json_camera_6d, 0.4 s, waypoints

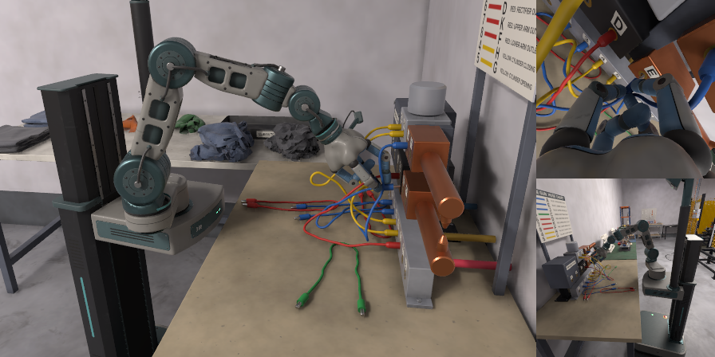R 252 15 1082, 67 69 27, -2 38 -92, 1, tips 0 -12 158, 26 0 157, 0 8 156, 23 0 98. Base. Camera 601, -2 -93 -38
{"arm": {"position": [0.252, 0.015, 1.082], "rotation": [0.742, -0.613, -0.271, -0.024, 0.380, -0.925], "gripper": 0.001, "thumb": [0.000, -0.012, 0.158], "index": [0.026, 0.000, 0.157], "middle": [0.000, 0.008, 0.156], "ring": [0.023, 0.000, 0.098]}, "base": [0.000, 0.000, 0.000]}

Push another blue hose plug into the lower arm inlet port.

{"arm": {"position": [0.252, 0.012, 1.081], "rotation": [0.741, -0.615, -0.270, -0.019, 0.383, -0.924], "gripper": 0.000, "thumb": [0.000, 0.002, 0.151], "index": [0.027, 0.000, 0.157], "middle": [0.000, -0.001, 0.151], "ring": [0.023, 0.000, 0.099]}, "base": [0.000, 0.000, 0.000]}
